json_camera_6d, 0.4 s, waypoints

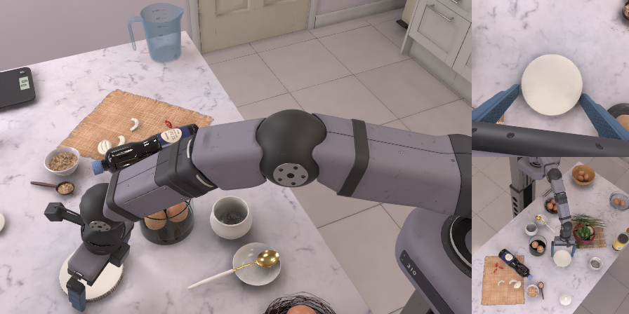R -265 231 868, -26 57 78, 40 -67 63, 128. Camera 809, 0 -68 -73
{"arm": {"position": [-0.265, 0.231, 0.868], "rotation": [-0.878, -0.475, 0.060, 0.404, -0.666, 0.627], "gripper": 0.128}}

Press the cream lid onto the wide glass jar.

{"arm": {"position": [-0.286, 0.225, 0.875], "rotation": [-0.882, -0.468, 0.061, 0.397, -0.667, 0.630], "gripper": 0.128}}
